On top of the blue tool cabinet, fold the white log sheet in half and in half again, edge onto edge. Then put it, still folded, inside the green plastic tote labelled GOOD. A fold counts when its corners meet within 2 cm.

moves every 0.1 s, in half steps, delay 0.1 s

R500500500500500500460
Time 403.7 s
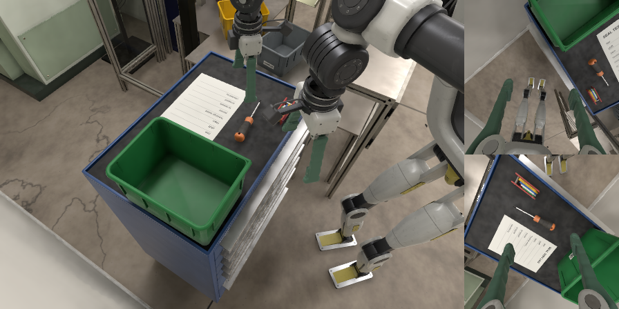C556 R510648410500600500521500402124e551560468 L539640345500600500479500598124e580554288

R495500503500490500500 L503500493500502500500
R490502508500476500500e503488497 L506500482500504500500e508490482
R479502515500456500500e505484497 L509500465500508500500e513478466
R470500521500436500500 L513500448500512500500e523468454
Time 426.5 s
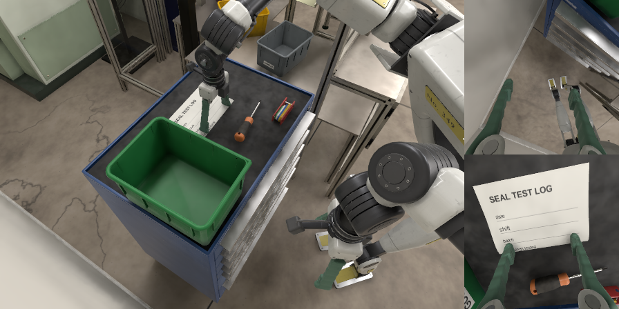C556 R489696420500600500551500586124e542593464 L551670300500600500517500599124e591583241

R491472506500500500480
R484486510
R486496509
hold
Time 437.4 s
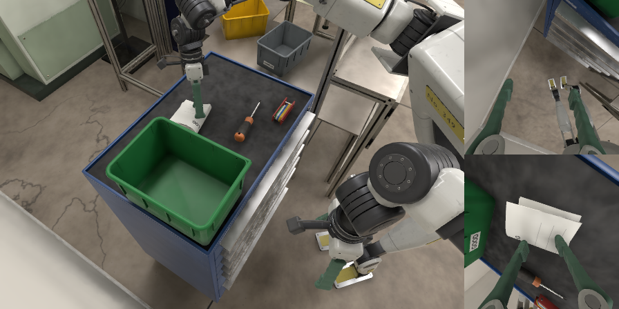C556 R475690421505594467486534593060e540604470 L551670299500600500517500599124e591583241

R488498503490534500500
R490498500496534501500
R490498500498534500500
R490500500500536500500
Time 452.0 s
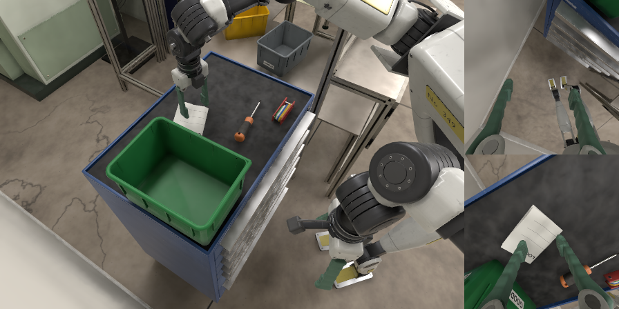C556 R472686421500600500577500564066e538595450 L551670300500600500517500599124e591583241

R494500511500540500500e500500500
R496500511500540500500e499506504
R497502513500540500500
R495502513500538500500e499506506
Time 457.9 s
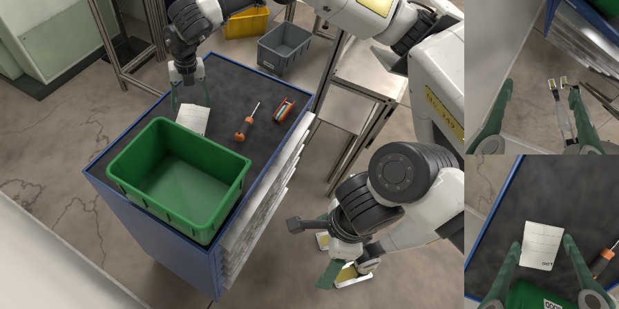C556 R469687424500600500597500525096e537595449 L551670300500600500517500599124e591584241

R502502489500460500500
R502502489500460500500
R502500489500462500500
R501498487500462502500
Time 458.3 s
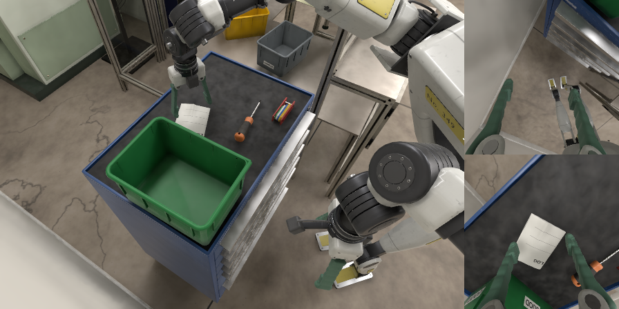C556 R470687422500600500585500553104e538594447 L551670300500600500517500599124e591584241

R502500489500460502500
R502500489500460500505
R502500489500462500500e499500494
R500500490500462500500
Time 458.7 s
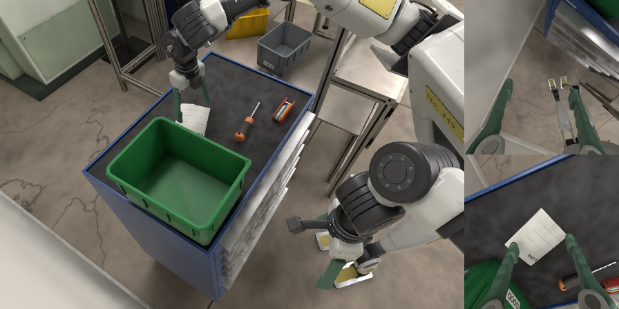C556 R470687420500600500566500575105e538592446 L551670300500600500517500599124e591584241

R501502494500472500500
R501500496500488500497
hold
R500500500
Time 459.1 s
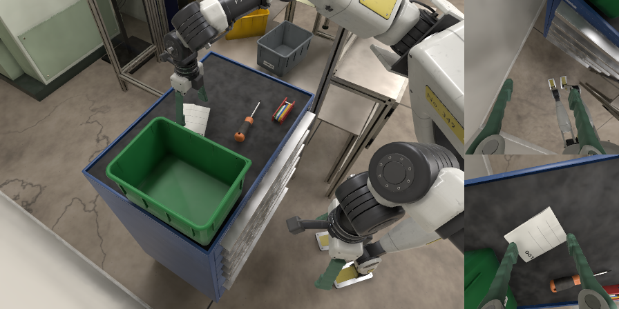C556 R470687418500600500553500585108e538592445 L551670300500600500517500599124e591583241

hold
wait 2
R503502497500494500500
R505506495500486500500e498504502
R508508490500478500500
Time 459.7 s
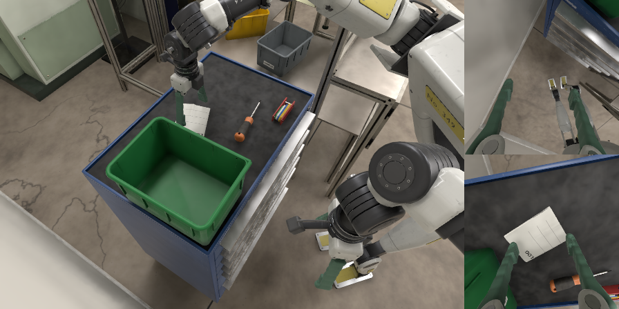C556 R470687418500600500552500585106e538592445 L551670300500600500517500599124e591583241

R510510488500470500500e497508505
R509510486500468500500e499504504
R512514487500468498500
R510514488500470500500
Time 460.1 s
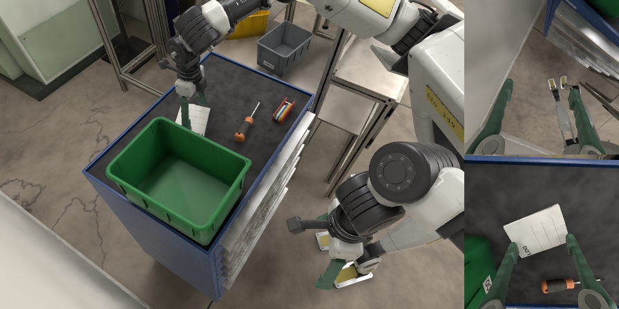C556 R472689416500600500534500594106e538593446 L551670300500600500517500599124e591583241

R508516490500474500500e497510505
R505520495500484500500e493522508
R502526498e493522508
R502524500e497512503
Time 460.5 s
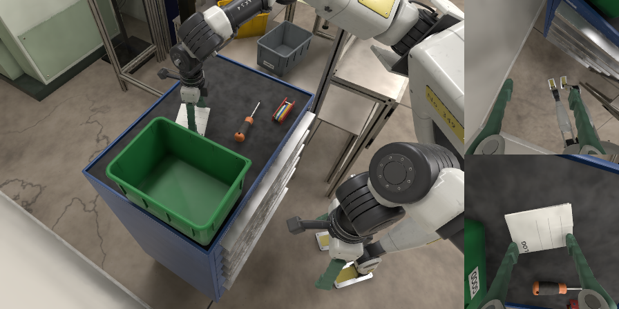C556 R474692414500600500516500599106e537595447 L551670299500600500517500599124e591584241

R500518500
R500516500
R500514498
R500510500
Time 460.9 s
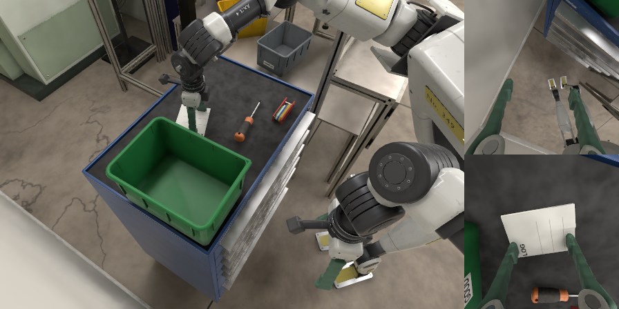C556 R474697414500600500516500599106e537597447 L551670299500600500517500599124e591584241

hold
R500506500500500500490
R500506500500500500490
R502506500500500498490
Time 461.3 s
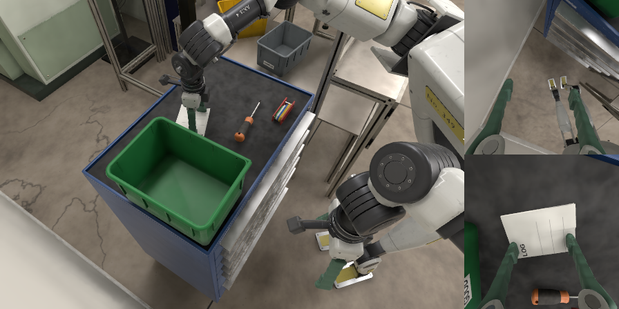C556 R474697414500600500516500599106e537598447 L552670299500600500517500599124e591584241

R502506500500500498490
R500508500500500500490
R500508502500500500490
R500510502500500500490
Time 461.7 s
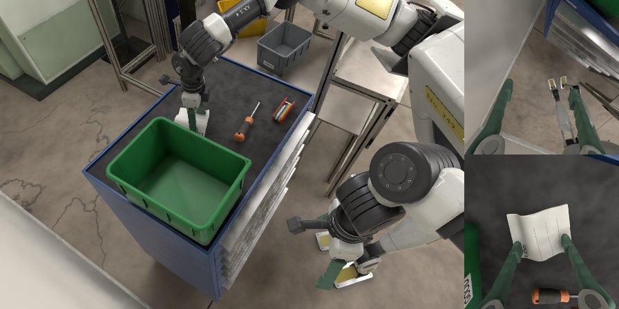C556 R474697413500600500516500599087e537597447 L552670299500600500517500599124e591584241

R500510502500500498490
R500510502500500498490
hold
hold
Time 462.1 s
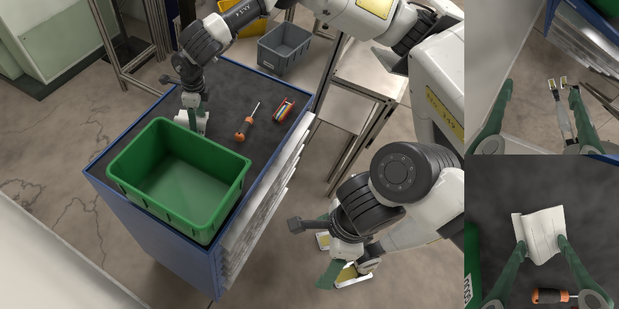C556 R474697414500600500516500599071e537597447 L552670300500600500517500599124e591584241

hold
R502510500500500500495
R500506500
R500500502500500498492
R500494502
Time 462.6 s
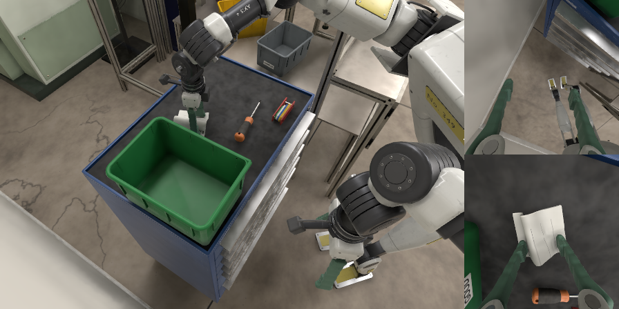C556 R474697413500600500516500599066e537597447 L552670300500600500517500599124e591584241

R500490500500500500493
R500484500
R500480500500500500497
R500474500
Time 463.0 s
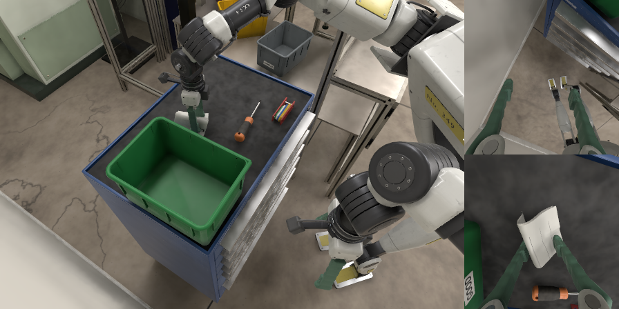C556 R474695414500600500516500599052e537596447 L551670300500600500517500599124e591584241

R500468500
R500462500
R500460500
R500472500
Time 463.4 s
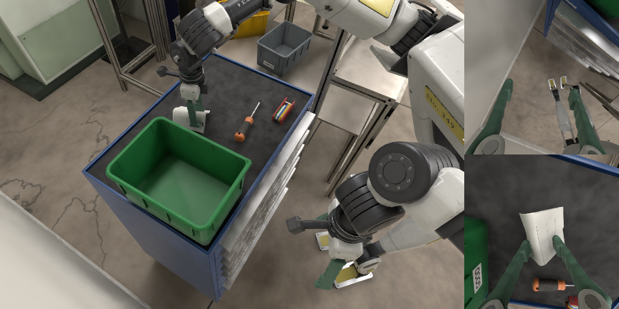C556 R474688414500600500516500599049e538593446 L551670300500600500517500599124e591584241

hold
R500500500
hold
R500498500500500500494
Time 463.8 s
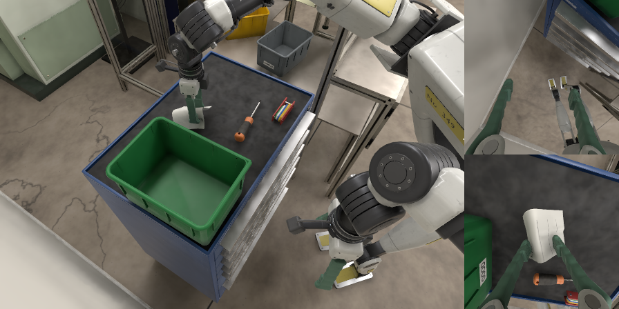C556 R474685414500600500516500599049e539591446 L551670300500600500517500599124e591584241

R502490500498502502500
R503476497497504503500
R505456497493508504500
R507440492491512506500
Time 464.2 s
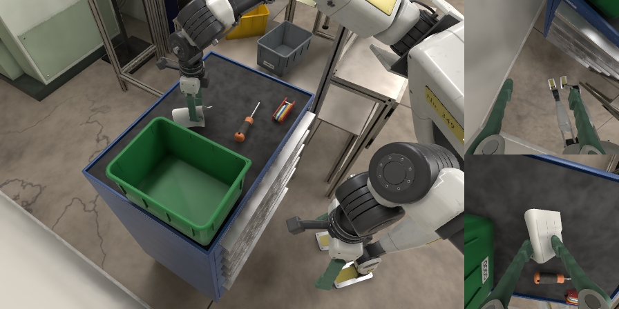C556 R474682413499600499518501598043e540590447 L551670299500600500517500599124e591584241

R508426490490514508500
R509420484488516509500
R505416474486518509500
R503414465486518509500e527462521
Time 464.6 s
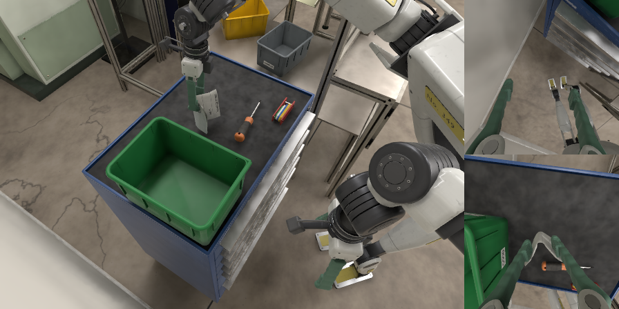C556 R476668411493599491527510596043e544583455 L551670300500600500517500599124e591584241

R501414457486518509500
R501416449486518511500
R501426440486516509500
R500438433488514509500
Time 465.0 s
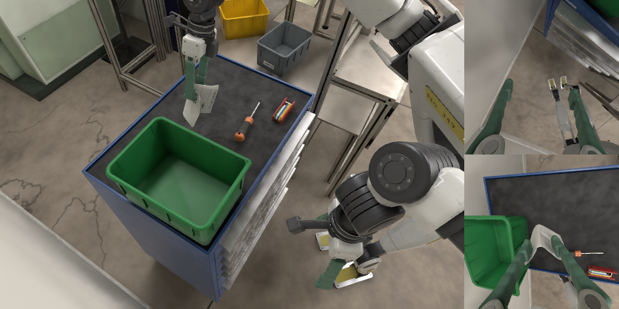C556 R476649402483597483538523590043e549576458 L551670300500600500517500599124e591584241

R500458422491510506500
R499474410495506503500
R502486403497504503500
R503492399497504503500
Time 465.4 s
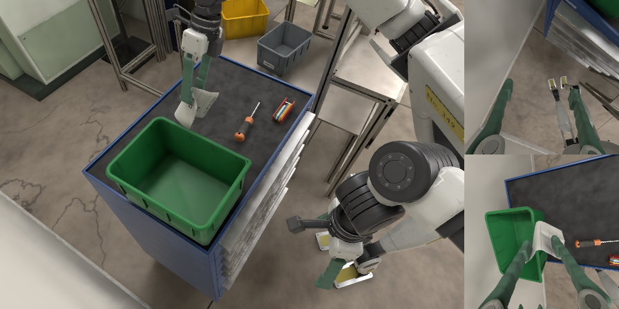C556 R476639386477595478544530584043e549573451 L551670300500600500517500599124e591584241

R501494402497504503500e498492425
R501494402497504503500e501494420
R500496406
R499506410497502503500
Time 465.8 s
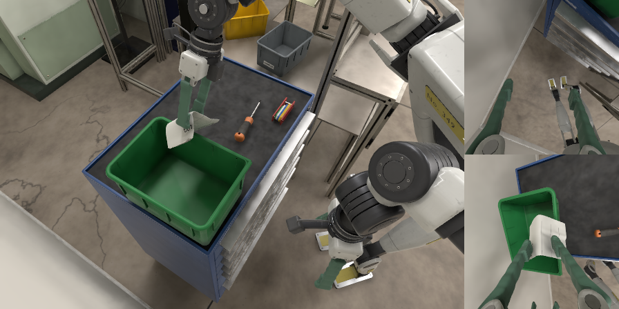C556 R477638365475594477546533582043e549572435 L551670300500600500517500599124e591584241

R494524426
R490546443498502500500
R486566462500502500500
R487580476502500500500
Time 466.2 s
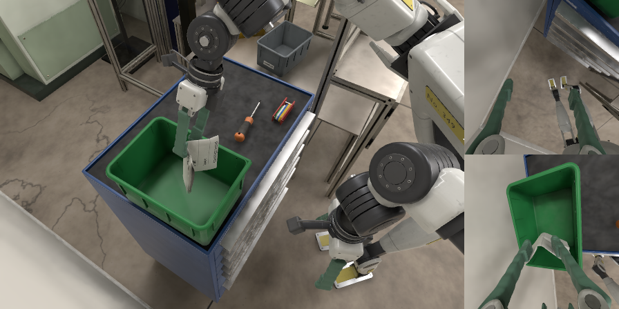C556 R476642349474594476547534581043e547576420 L551670299500600500517500599124e591584241

R491586488503500497500
R495588495505500495500
R498588498507500492500
R502588500508500490500
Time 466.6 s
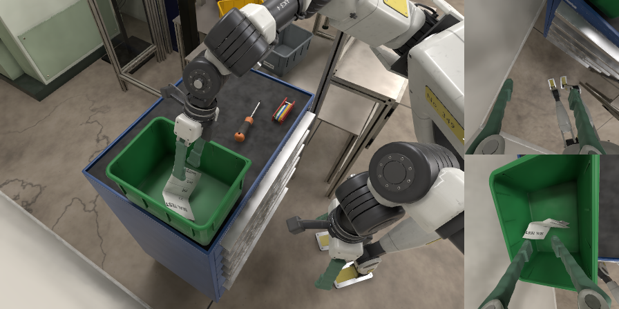C556 R474660345477595479548530582043e543585416 L551670300500600500517500599124e591584241

R502582500509500492500
R500574500507500494500
R500562500
R500552502
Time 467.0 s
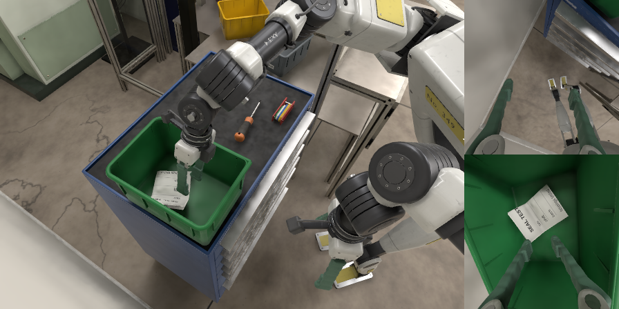C556 R474678345483597484550523584043e541595409 L551670299500600500517500599124e591584241

R500542502500500500500
R500534500
R500524500
R500516500e500500500
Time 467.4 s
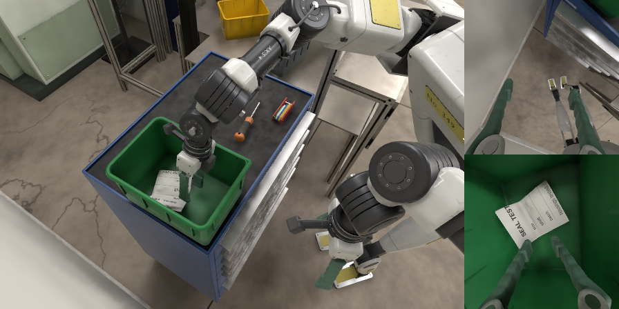C556 R474687345483597484550522584043e539601409 L551670300500600500517500599124e591584241

Re502494500
hold
hold
hold
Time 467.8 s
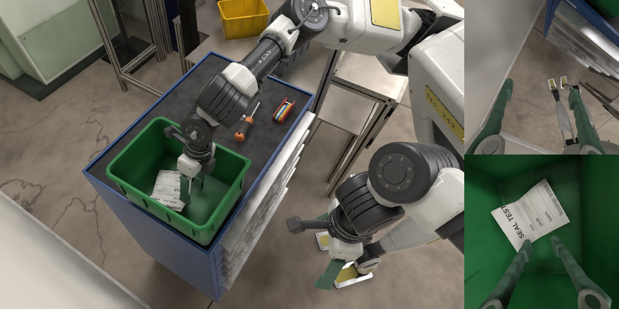C556 R474690345483597485550522584043e539601410 L551670300500600500517500599124e591584241

R500490500
R500476500
R500456502
R500440502
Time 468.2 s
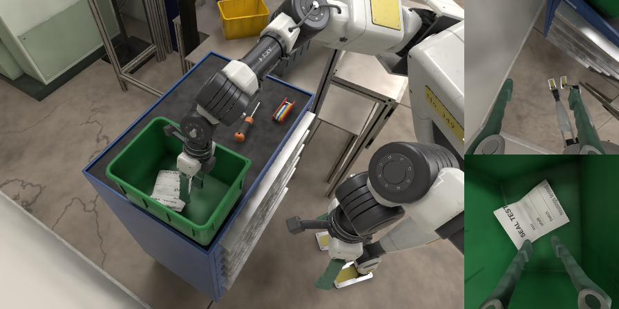C556 R474687345483597484550522584043e539599410 L551670300500600500517500599124e591584241

R498426502498500502500
R499422504497500505540
R498416509493500506540
R496412511491500508540
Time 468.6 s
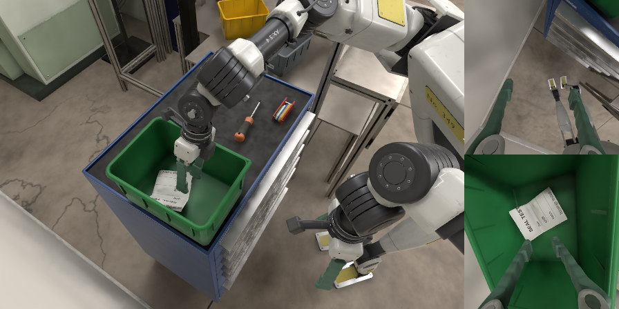C556 R474673346481597483550524583043e542592411 L551670299500600500517500599124e591584241

R493412516491500508540
R492416518491500508540
R488428531493500506533
R486438548
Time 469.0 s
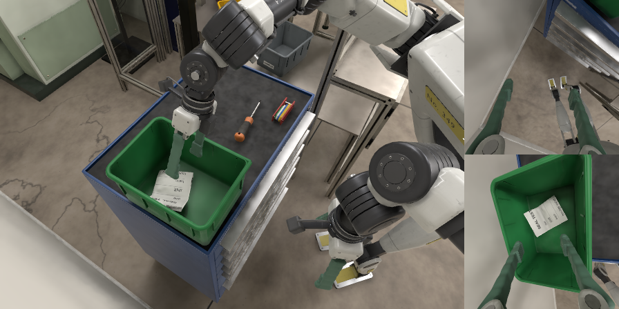C556 R473654349475594477548532582087e544582419 L551670300500600500517500599124e591584241

R482448561
R482456561500500500500
R486466548
R492478530
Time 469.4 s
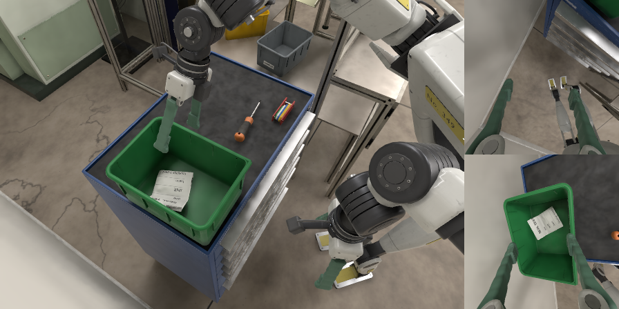C556 R469642361474593475547534581109e546577427 L551670300500600500517500599124e591584241

R497490515
hold
hold
hold
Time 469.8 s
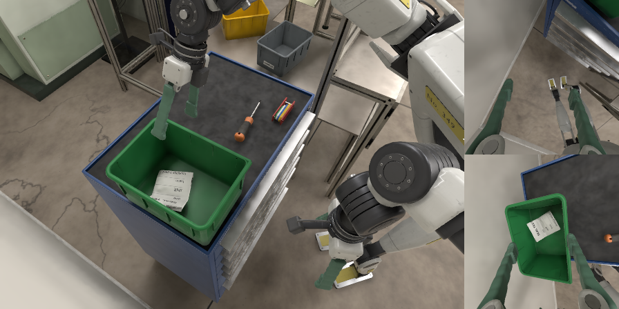C556 R468639365474593476547534581109e546576429 L551670300500600500517500599124e591584241

hold
hold
hold
hold
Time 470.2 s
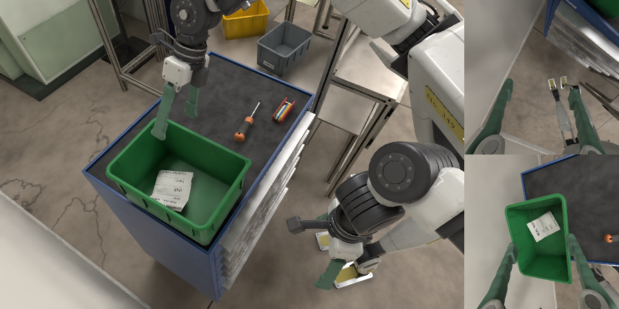C556 R468639365474593476547534581109e546576429 L551670300500600500517500599124e591584241

hold
hold
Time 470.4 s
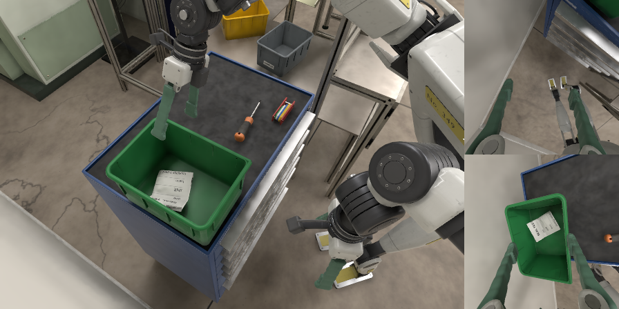C556 R468639365474593476547534581109e546576429 L551670300500600500517500599124e591584241

hold
hold
hold
hold
hold
hold
hold
hold
R498500500
done
